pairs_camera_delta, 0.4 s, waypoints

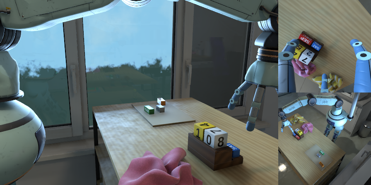R 312 63 619, -8 96 29, 44 29 -85, 142, tips 0 -82 146, 71 41 146, -72 41 147. Base. Camera 352, 0 -97 -24

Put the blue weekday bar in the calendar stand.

position x=+0 y=-24 z=-4 rotation rx=+0.0 ry=+0.0 rz=+0.1 thumb thumb_x=+0 thumb_y=-1 thumb_z=+0 index index_x=-1 index_y=-1 index_z=+0 middle middle_x=-1 middle_y=+0 middle_z=-1 | base forward=+0 left=+0 turn_left=+0.0
